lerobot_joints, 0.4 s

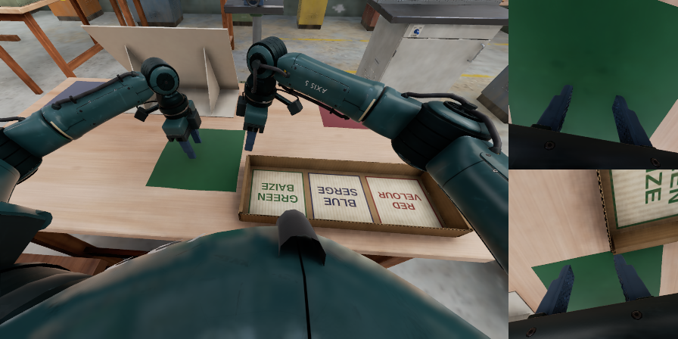R joints 81 0 -78 70 -99 89 152, 485 92 82, -1 17 -99, -100 -10 0, 52. L joints 61 53 -61 101 78 -94 -42, 468 256 38, 1 -10 -99, 100 10 0, 52. Torso joints 362. Base. Head 10 52. Camera 103 13 443, 61 11 -79, 17 -98 0
{"right_j1.pos": 80.5, "right_j2.pos": 0.3, "right_j3.pos": -77.9, "right_j4.pos": 69.8, "right_j5.pos": -98.6, "right_j6.pos": 89.0, "right_j7.pos": 152.2, "right_grip.pos": 47, "left_j1.pos": 61.2, "left_j2.pos": 52.5, "left_j3.pos": -61.1, "left_j4.pos": 100.5, "left_j5.pos": 77.8, "left_j6.pos": -93.6, "left_j7.pos": -41.6, "left_grip.pos": 47, "t1.pos": 362.2, "forward.pos": 0.0, "left.pos": 0.0, "turn_left.pos": 0.0, "pan.pos": 10.0, "tilt.pos": 52.0}

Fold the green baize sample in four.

{"right_j1.pos": 80.1, "right_j2.pos": -8.1, "right_j3.pos": -79.4, "right_j4.pos": 60.9, "right_j5.pos": -100.0, "right_j6.pos": 86.5, "right_j7.pos": 151.8, "right_grip.pos": 47, "left_j1.pos": 58.8, "left_j2.pos": 58.5, "left_j3.pos": -58.9, "left_j4.pos": 99.1, "left_j5.pos": 80.9, "left_j6.pos": -90.9, "left_j7.pos": -48.1, "left_grip.pos": 47, "t1.pos": 362.2, "forward.pos": 0.0, "left.pos": 0.1, "turn_left.pos": 0.0, "pan.pos": 9.9, "tilt.pos": 51.9}
